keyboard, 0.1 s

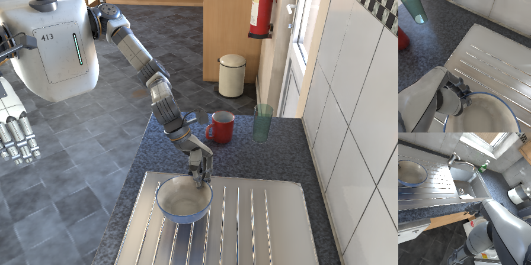R -369 417 520, 0 100 0, 63 0 -77, 96, tips 15 -12 123, 21 106 124, 4 106 125, -13 107 122, -28 104 102. L 5 619 588, 4 78 -63, -66 -45 -60, 0, tips 15 -39 124, 23 -51 125, 5 -52 126, -13 -48 121, -28 -49 109. Camera 706, 0 60 80, 100 0 0

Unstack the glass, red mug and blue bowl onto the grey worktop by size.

L> r2 thumb 1 0 1 index 0 1 -1 ring 0 1 0
